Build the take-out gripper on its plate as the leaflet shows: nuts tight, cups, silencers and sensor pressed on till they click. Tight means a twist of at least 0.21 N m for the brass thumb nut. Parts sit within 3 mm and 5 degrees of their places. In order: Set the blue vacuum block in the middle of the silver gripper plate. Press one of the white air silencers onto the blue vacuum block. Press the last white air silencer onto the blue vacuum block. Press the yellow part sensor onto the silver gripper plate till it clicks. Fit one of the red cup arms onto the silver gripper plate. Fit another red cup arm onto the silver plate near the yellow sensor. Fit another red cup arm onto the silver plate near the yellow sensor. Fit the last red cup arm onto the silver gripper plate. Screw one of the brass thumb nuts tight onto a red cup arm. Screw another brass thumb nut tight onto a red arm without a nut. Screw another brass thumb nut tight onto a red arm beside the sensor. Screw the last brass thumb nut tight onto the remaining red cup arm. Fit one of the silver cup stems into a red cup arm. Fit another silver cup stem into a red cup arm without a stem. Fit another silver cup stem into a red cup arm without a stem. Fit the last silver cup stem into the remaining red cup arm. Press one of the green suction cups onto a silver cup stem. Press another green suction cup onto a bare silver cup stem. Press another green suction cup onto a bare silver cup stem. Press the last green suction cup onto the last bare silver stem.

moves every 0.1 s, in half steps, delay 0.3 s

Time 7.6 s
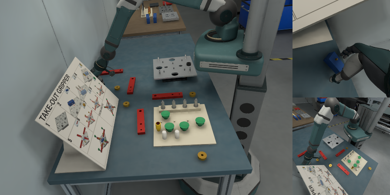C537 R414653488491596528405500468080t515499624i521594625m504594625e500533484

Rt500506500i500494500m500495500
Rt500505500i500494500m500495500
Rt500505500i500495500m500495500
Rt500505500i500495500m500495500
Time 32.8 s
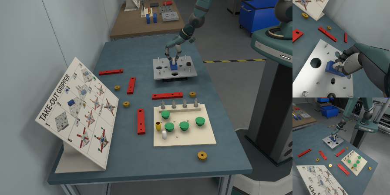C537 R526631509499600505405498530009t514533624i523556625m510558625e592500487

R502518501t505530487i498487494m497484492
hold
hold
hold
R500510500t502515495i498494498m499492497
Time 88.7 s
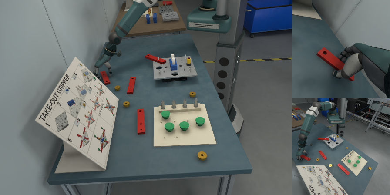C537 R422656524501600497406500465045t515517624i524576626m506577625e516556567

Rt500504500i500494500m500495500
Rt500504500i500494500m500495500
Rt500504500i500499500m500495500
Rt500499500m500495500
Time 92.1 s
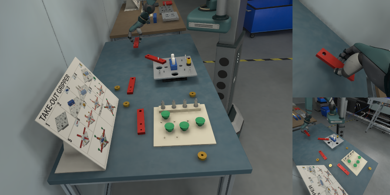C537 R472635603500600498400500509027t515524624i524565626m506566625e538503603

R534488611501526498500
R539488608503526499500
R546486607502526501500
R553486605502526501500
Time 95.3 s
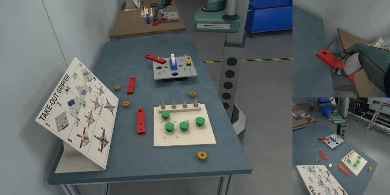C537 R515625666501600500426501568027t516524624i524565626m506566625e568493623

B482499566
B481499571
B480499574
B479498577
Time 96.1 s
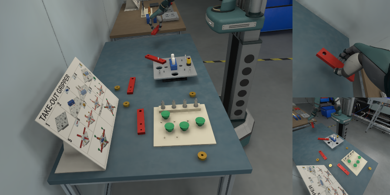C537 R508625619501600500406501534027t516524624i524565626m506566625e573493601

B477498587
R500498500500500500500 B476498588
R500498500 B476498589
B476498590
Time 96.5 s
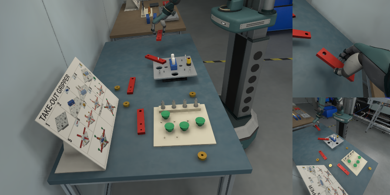C537 R512625590501600500401501510027t516524624i524565626m506566625e580493588

B476498589
B476498588
B476498588
B477498587
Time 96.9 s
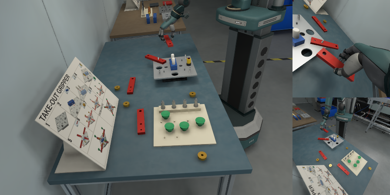C537 R525624562501600500401501484027t516524624i524565626m506566625e591493577

B478498585
B478498583
B478498581
B479498578
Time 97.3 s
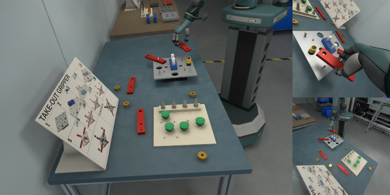C537 R544624538501600501409501460027t516524624i524565626m506566625e604493570

B480498575
B481498572
B482498568
B483498564
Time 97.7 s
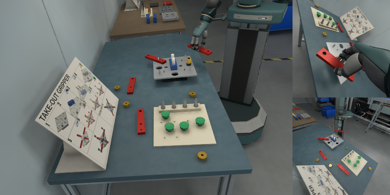C537 R567624521501600501421501439027t516524624i524565626m506566625e617493566

B483498560
B485498555
B486499550
R498500499 B488499546
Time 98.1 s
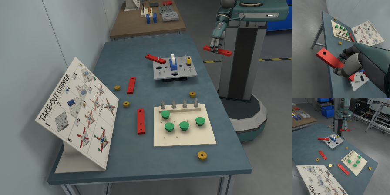C537 R588624511501600501434501425027t516524624i524565626m506566625e629493565

Rt501519495m500493498 B489499542
B491499538
B492499532
B493499526
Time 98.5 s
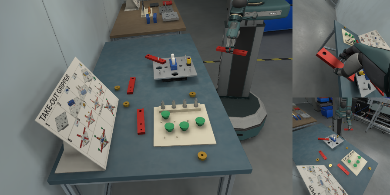C537 R604625507500600501446501416027t516524624i524565626m506566625e638493566

B495499520
R499498502 B496499515
B498499509
hold
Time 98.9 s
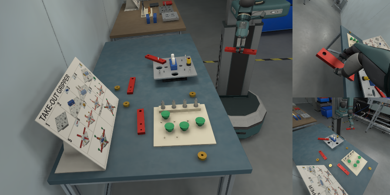C537 R615625505500600501453501412027t515524624i524565626m506566625e643493567

hold
R464502488500506500500 B500500500
R427502479500514500500
R404504478500518500500
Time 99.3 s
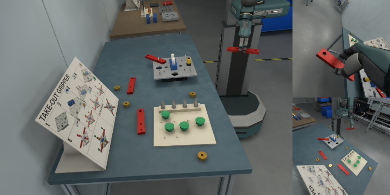C537 R617624505500600501455501411027t515524624i524565626m506566625e645493568

R399504480500516500500
R398504482500516500500
R397504480500516500500
R395504479499514502500t503518495i498489497m500492497
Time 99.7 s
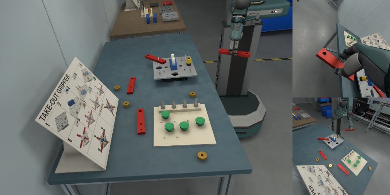C537 R602625501501600501446501416027t515524624i524565626m506566625e640496566

R395504479499512502500
R397504480499512502500
R397504480499512502500
R397504480499512502500
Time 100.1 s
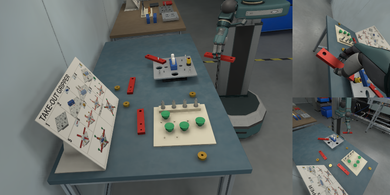C537 R581627496501600501438501422027t515524624i524565626m506566625e630502562

R401506479499510502500
R427522486499508502500
R458538492
R484530499
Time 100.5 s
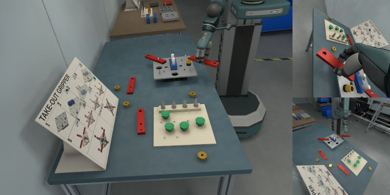C537 R560628491501600502431502427027t516524624i524566626m507566625e621510559

hold
hold
R500498500
hold
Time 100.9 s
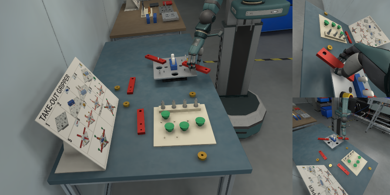C537 R552634490500600502430501429027t516524624i524566626m507566625e614518556

hold
hold
hold
hold
R497500501
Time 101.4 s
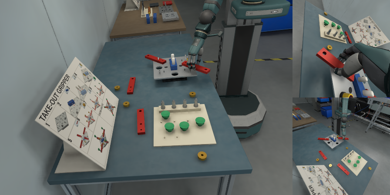C537 R552634490500600501430501429027t516524624i524566626m507566625e614518556

R493502502500502500500
R493504502
R496506501
R498508499
R500508500
R500510500
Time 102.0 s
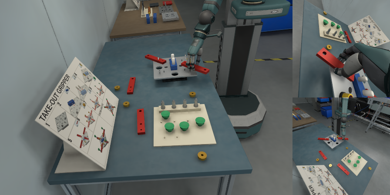C537 R551634490500600501429501430027t516524624i524566626m507566625e613519556

R500510500
R500510500
R500508500
R502510501
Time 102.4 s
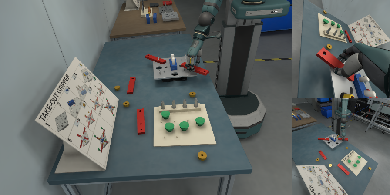C537 R551636490500600501429501430027t516524624i524566626m507566625e613520555

R502510501
R500510500
R500510500
R500510500
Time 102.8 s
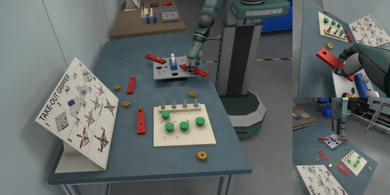C537 R551639490500600501429501430027t516524624i524566626m507566625e612522555

R500508500
R500508500
R500508500
R500510500
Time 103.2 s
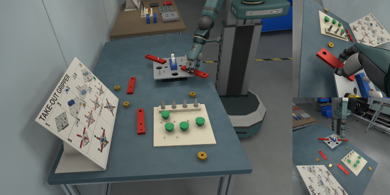C537 R551641490500600501429501430027t516524624i524566626m507566625e611523554

hold
R500498500
hold
hold
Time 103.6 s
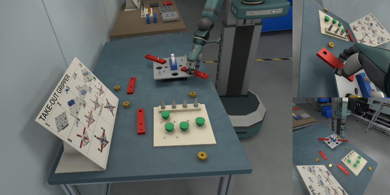C537 R551642490500600501429500430027t515524624i524565625m507566625e611524554

hold
hold
hold
R502502501t501510499i500495499m499496499
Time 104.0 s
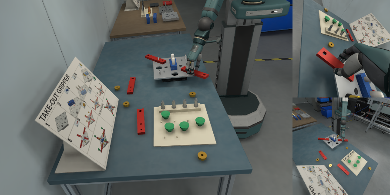C537 R551642490500600501429501430027t515524624i524565626m507566625e611524554

R501500503t500499500i500499500m500499500
Rt500498500i500502500m500502500
Rt500496500i500504500m500504500
Rt500493500i500512500m500510500
R500500500m500509500
Rt500498500i500506500
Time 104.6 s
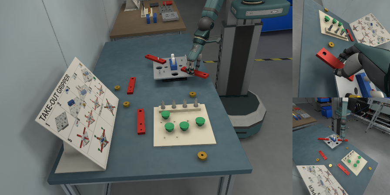C537 R551642490500600501429501430031t515521624i524567626m506567625e611524554

Rm500502500
hold
Rt500501500
hold
hold
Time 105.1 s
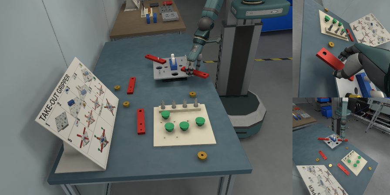C537 R551642490500600501429501430045t515517624i524577626m506577625e611524554

R513500486500496500500
R526500473500494500500
R532502467500492500500
R532502467500492500500
R532500467500492500500
R532500469500492500500
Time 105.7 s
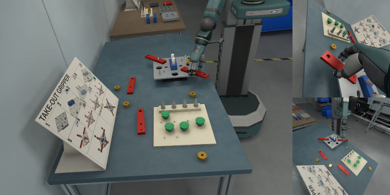C537 R554642486500600501431501428045t515517624i524577626m506577625e612524553

R524502472500494500500
R513502481500496500500
R503500486
R499498491
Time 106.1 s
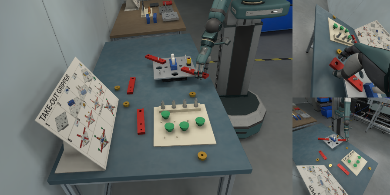C537 R561642480500600501436501424045t515517624i524577626m506577625e615524549

R501498498
R504500506
R504500506
hold
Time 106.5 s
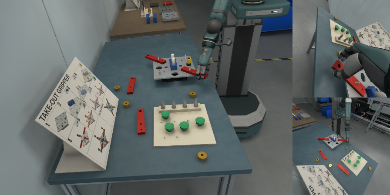C537 R561642478500600501436501423045t515517624i524577626m506577625e616525548

hold
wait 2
R499466510t500493500i500506500m500507500
R496434524503498503500
R491430552504494508500
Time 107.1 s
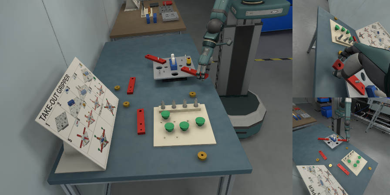C537 R562642478500600501436501423045t515517624i524577626m506577625e616525548

R485446575507494511500
R482458585509494511500
R484464577509494510500
R490478549506496506500
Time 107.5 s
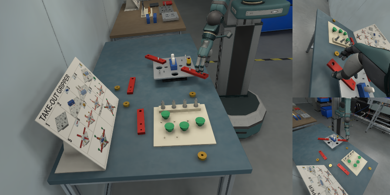C537 R561632484497600502438500422057t515511624i524582626m506583625e618517554

R494492519
hold
hold
B501500501
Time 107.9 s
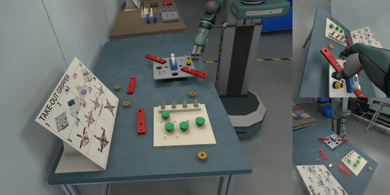C537 R558625498490599507441500419058t515510624i524583626m506583625e620508562

B508500509
B520500524
R502502494 B535501541
B547502556
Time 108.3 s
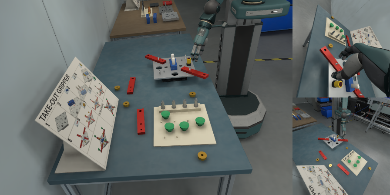C537 R557625499490599507441500419058t515510624i524583626m506583625e620508562

R501500496 B556503567
R501500498 B561504572
B562504572
R503500499 B558504567
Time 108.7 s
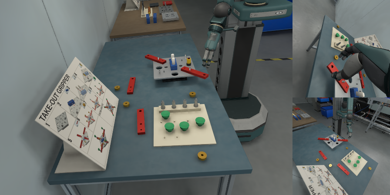C537 R570625475489599506450500414058t515510624i524583626m506583625e625508545

B550503558
B540502546
R499500504 B527501529
B512501513
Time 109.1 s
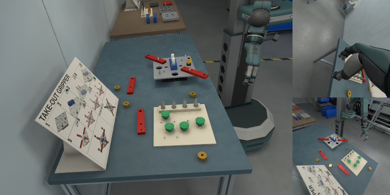C537 R601625433488599504468500405058t515510624i524583626m506583625e641508514

R496498505 B505501499
B506501488
B511500480
B517500473
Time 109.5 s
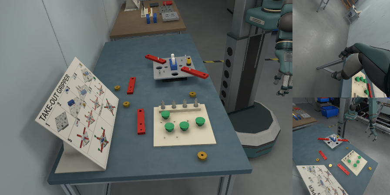C537 R619625416488599503478500403058t515510624i524583626m506583625e651508500

B522500466
R498500499 B527500459
R498500499 B531499451
B536499444
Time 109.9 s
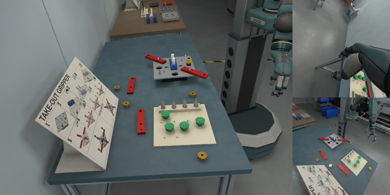C537 R612625415488599503473500404058t515510624i524583626m506583625e649508497

B540498438
B543498433
R498502499 B546497428
B550497424
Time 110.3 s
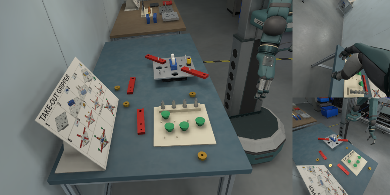C537 R595625412488599505460500408058t515510624i524583626m506583625e642508488

R497500501 B553496420
B555496417
B556495414
B557495413
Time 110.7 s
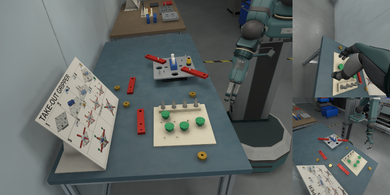C537 R569625411489599507443500418058t515510624i524583626m506583625e630508476

B558495412
B559495414
B559495413
B558495413
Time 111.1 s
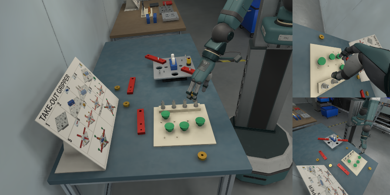C537 R537625418491599510424500434058t515510624i524583626m506583625e612508466

B557495415
R499500502 B556495418
B554495422
B551496425
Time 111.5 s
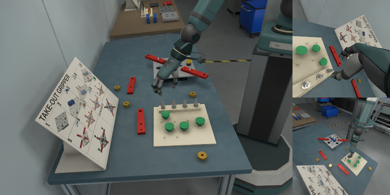C537 R507625432494599512410500456058t515510624i524583626m506583625e592508460

B548496430
B545496434
R500500500 B542497439
B538497446
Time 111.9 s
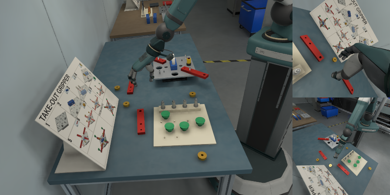C537 R483625452497599513402500478058t515510624i524583626m506583625e572508459

B534497451
B529498458
B525498466
R501498498 B520498472
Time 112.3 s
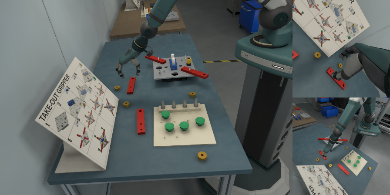C537 R468625471500599513400500496058t515510624i524583626m506583625e557508461

B515499478
B510499487
R503498499 B505499493
hold
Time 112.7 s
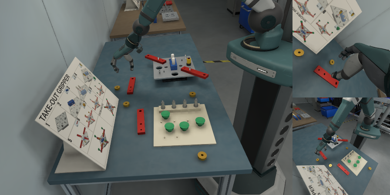C537 R460625484501599513400500508058t515510624i524583626m506583625e548508464

hold
hold
hold
hold
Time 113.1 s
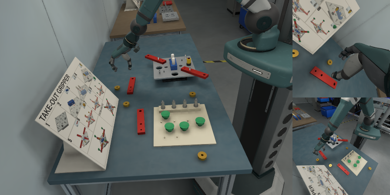C537 R459625485501599513400500510058t515510624i524583626m506583625e545508464

hold
hold
hold
hold
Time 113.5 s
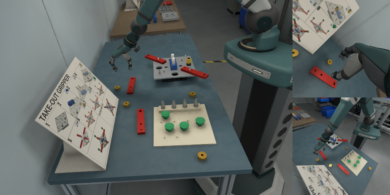C537 R459625486501599513400500510058t515510624i524583626m506583625e546508464

R511530517504498499500 B500500500
R521562532509496499500
R526582541511496499500
R525584538509496499500
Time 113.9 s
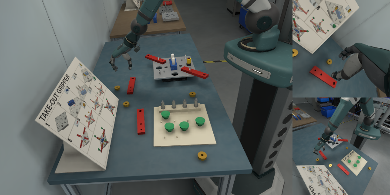C537 R459625486501599513400500510058t515510624i524583626m506584625e546508465

R519580525506496500500
R508568513
R502540505502500501500
hold
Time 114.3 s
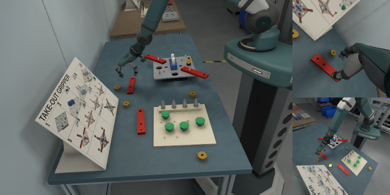C537 R464642494502598519400500507058t515510624i524583626m506584625e540515469

R500500500
hold
hold
hold
